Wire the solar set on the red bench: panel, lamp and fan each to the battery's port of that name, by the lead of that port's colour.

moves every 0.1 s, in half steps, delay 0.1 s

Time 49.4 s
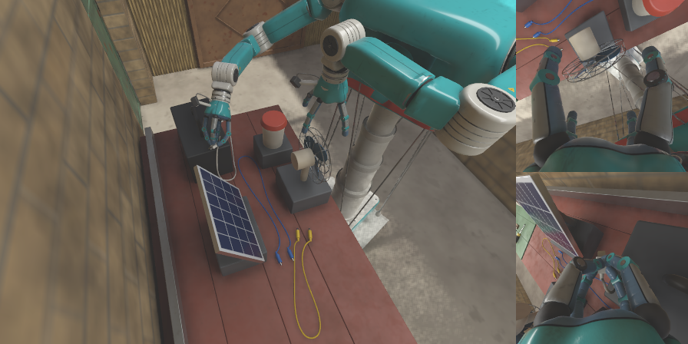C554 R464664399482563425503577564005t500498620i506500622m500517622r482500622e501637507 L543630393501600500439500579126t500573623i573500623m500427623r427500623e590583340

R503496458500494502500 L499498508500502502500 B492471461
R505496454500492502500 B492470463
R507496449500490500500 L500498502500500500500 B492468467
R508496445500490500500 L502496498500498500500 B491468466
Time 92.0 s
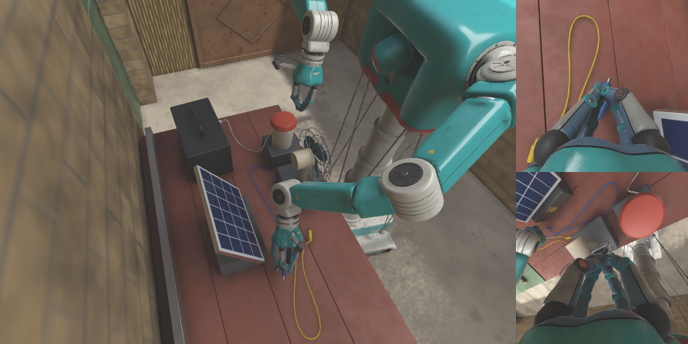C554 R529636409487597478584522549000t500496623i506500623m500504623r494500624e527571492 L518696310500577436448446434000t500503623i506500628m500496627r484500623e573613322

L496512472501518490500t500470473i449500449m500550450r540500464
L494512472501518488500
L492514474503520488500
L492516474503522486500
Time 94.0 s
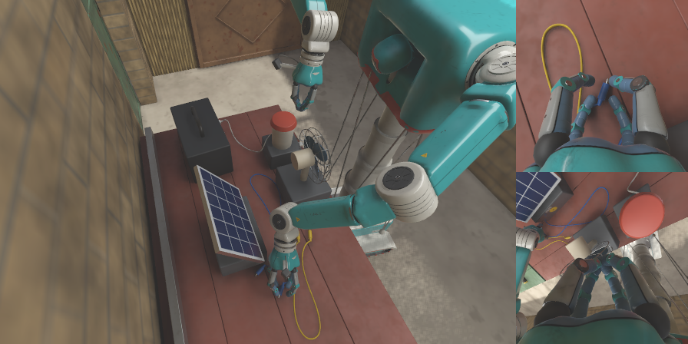C554 R529636409487597478584522549000t500496623i506500623m500504623r494500624e527571492 L516706301497578438426456448032t500523623i523500624m500477623r476500623e573619325

hold
hold
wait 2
L502494500
L502490502
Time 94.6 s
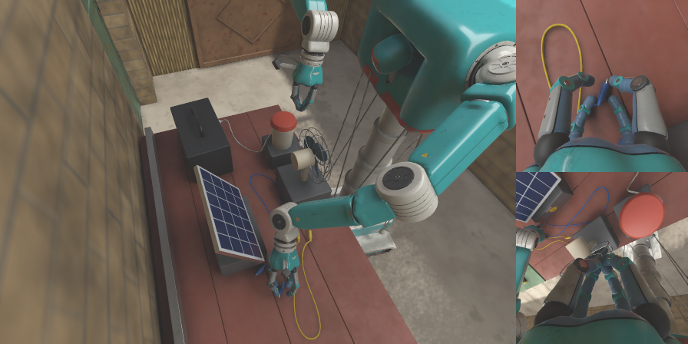C554 R529636409487597478584522549000t500496623i506500623m500504623r494500624e527571492 L516706301497578438426456448032t500523623i523500623m500477623r477500623e573619325

L502476504
L500462504
L503458508500508500500
L505462514500516500500t500497500i497500500m500503500r502500500
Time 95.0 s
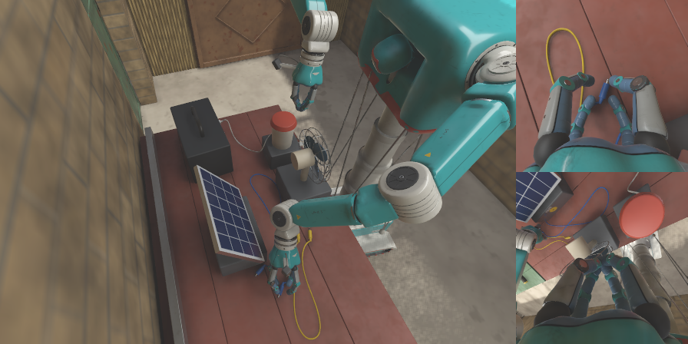C554 R529636409487597478584522549000t500496623i506500623m500504623r494500624e527571492 L515701302496578438426456449032t500523623i523500623m500477623r477500623e574614321

L505468516500524500500t500494498i492500497m500508497r508500497
L505474514500530500500t500498500i498500500m500502500r501500500
L507484514500530500500t500493497i490500496m500510496r509500496
L505490514500528500500t500485492i478500488m500522488r521500488
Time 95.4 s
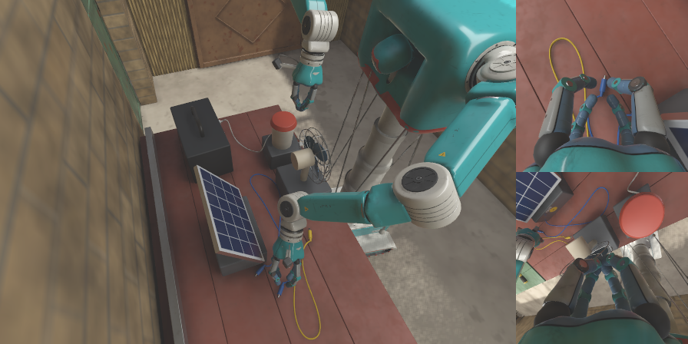C554 R529636409487597478584522549000t500496623i506500623m500504623r494500624e527571492 L516695305485578440418456464024t500519622i519500622m500481622r481500622e578608315

L503494510502520500500t500500501i499500500m500501500r500500501
Lt500495498i493500497m500507497r507500497
Lt500509505i512500506m500489506r489500506
Lr492500504
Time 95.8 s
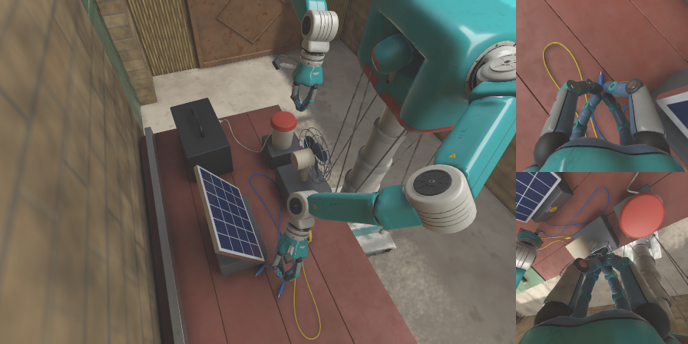C554 R529636409487597478584522549000t500496623i506500623m500504623r494500624e527571492 L516695307478579443414457473008t500512620i509500619m500490619r490500619e579607314

Lt500509503i511500504m500489504r490500504
Li507500502m500493502r493500502
hold
hold
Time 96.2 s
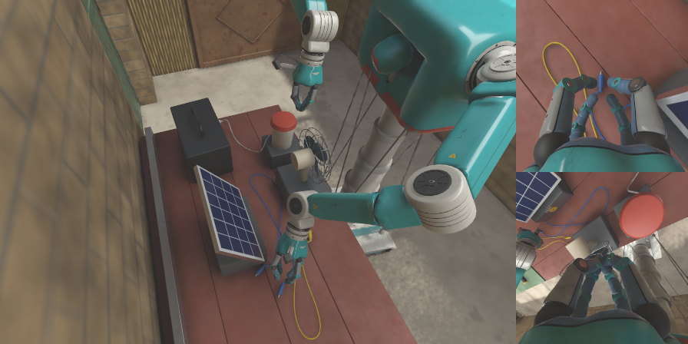C554 R529636409487597478584522549000t500496623i506500623m500504623r494500624e527571492 L516695307478579443414457473027t500521623i520500623m500480623r480500623e579607314

Lt500501500
Lm500499500
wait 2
L499526482498502500500
L494552466498504500500
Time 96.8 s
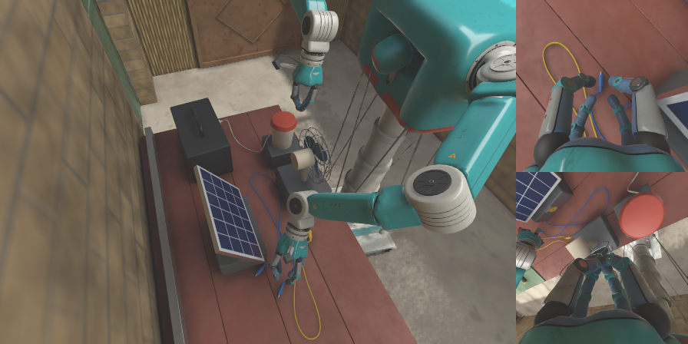C554 R529636409487597478584522549000t500496623i506500623m500504623r494500624e527571492 L516697305478579442414456474030t500522623i521500623m500479623r479500623e579608314

L496554470500504500500
L497536484e493524515
L500520494e493512513
L500508500
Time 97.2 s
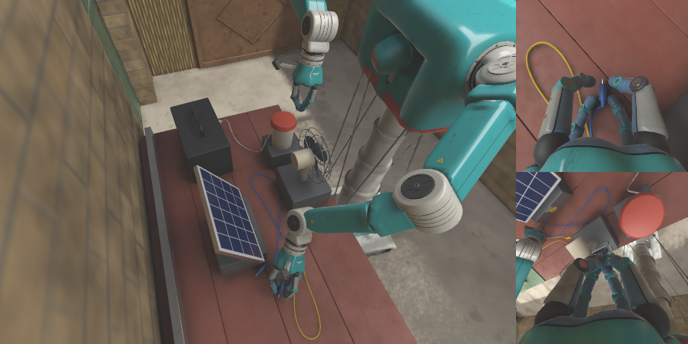C554 R529636409487597478584522549000t500496623i506500623m500504623r494500624e527571492 L515707301477579443413457475030t500522623i521500623m500478623r479500623e578614318

L502504500
hold
hold
Lt500496500i496500500m500503501r503500501
Lt500495500i495500500m500504501
